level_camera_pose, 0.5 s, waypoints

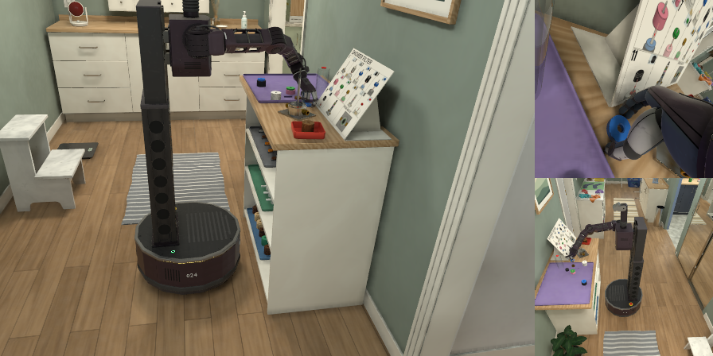R 218 591 1895, 1 100 1, 65 0 -76, 47, tips 13 10 104, 20 68 105, 5 69 105, -8 34 56, -18 33 50. Base. Camera 1463, 2 46 89, 100 -5 0
R554648724501600501565500424047t500500500i500500500m500500500r500500500l500500500 B500500500

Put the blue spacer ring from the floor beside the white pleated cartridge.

R554648724501600501565500424021t500507500i500493500m500492500r499500500l500500499
